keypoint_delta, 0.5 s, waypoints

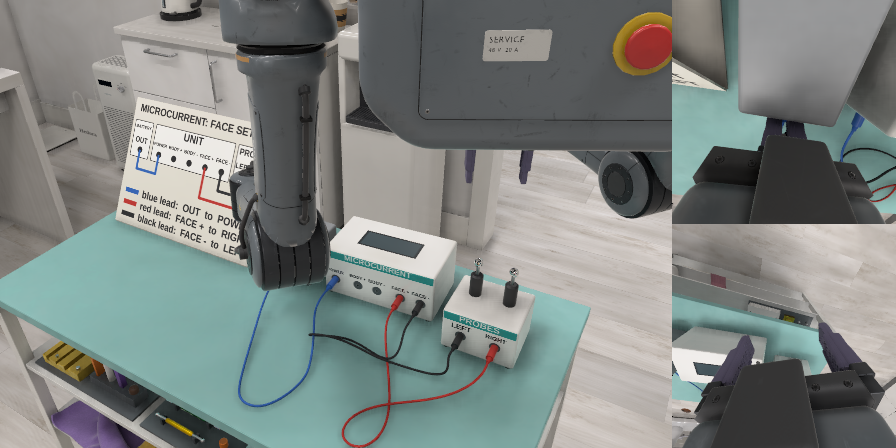R 295 575 1038, 0 100 0, 100 0 -10, 94. L -132 721 949, 5 100 9, 84 1 -54, 11. Base. Camera 1549, -2 55 84, 100 4 0

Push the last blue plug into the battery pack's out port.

R500500499 L500500500512500490487500506 B500500500
